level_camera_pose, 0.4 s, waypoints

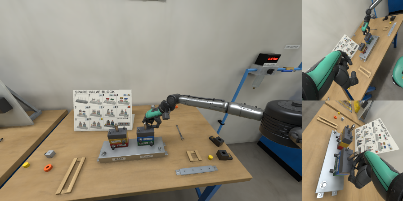R 6 442 434, 0 100 -1, -95 1 31, 1, tips 17 36 107, 18 61 108, 6 43 74, -10 40 66, -21 39 60. L -354 155 116, 0 100 0, -40 0 -91, 12, tips 17 -28 106, 17 -67 108, 6 -44 74, -10 -40 66, -21 -39 59. Base. Camera 601, 0 52 85, 100 -1 0
R502611359500600499405501531001t500500500i500500500m500500500r500500500l500500500 L411539279500600500460500409012t500500500i500500500m500500500r500500500l500500500 B500500500

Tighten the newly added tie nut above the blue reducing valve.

R502611358501600499432501573000t503517488i504481488m500500496r500500496l501500496 Lm500500501
